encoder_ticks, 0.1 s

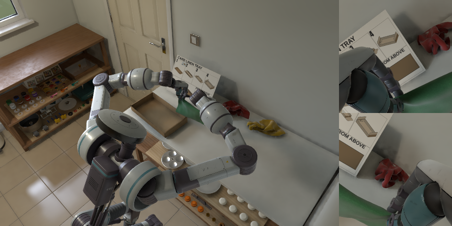R joints 136 37 -87 111 66 -86 75, 753 -36 1014, 0 0 -100, 100 0 0, 1, tips 21 41 154, 30 61 154, 5 64 154. L joints 129 54 -80 115 66 -83 60, 755 194 1013, 0 0 -100, -100 0 0, 1, tips 23 -46 153, 30 -67 154, 6 -69 154. Torso joints 304. Base. Camera -259 -816 2293, 47 53 -71, 71 -70 -6
3594,2471,1054,3315,2797,1075,2897,1,21,41,154,30,61,154,5,64,154,3520,2661,1143,3351,2798,1100,2734,1,23,-46,153,30,-67,154,6,-69,154,304,0,0,2048

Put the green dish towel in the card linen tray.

3590,2410,1054,3299,2788,1055,2941,0,24,62,148,30,50,150,6,58,151,3513,2722,1149,3355,2815,1127,2678,0,23,-64,147,30,-57,150,6,-66,152,307,0,0,2048
